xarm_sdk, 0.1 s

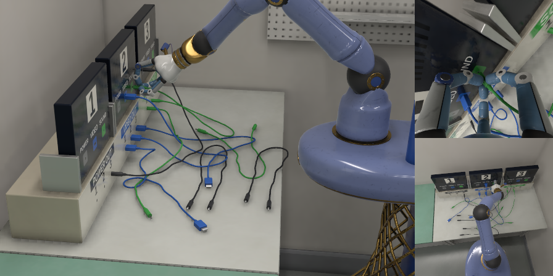R 708 -126 970, 81 -3 -59, -59 2 -81, 8, tips 0 -10 131, 11 6 132, -12 7 132. Base. Camera 300 1646 1645, 10 -90 -42, -99 -12 1
arm.set_servo_cartesian([707.6, -126.0, 969.7, -126.3, 0.0, -91.9])
arm.set_gripper_position(47)
arm.move_thumb(0.0, -10.0, 130.7)
arm.move_index(10.7, 6.1, 131.8)
arm.move_middle(-11.8, 6.6, 131.5)
base.move(0.0, 0.0, 0.0)

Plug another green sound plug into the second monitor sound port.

arm.set_servo_cartesian([715.2, -125.8, 971.3, -121.7, 0.1, -91.9])
arm.set_gripper_position(0)
arm.move_thumb(0.0, -5.7, 128.2)
arm.move_index(-11.3, -0.1, 112.9)
arm.move_middle(10.1, -1.5, 112.7)
base.move(0.1, 0.1, 0.0)
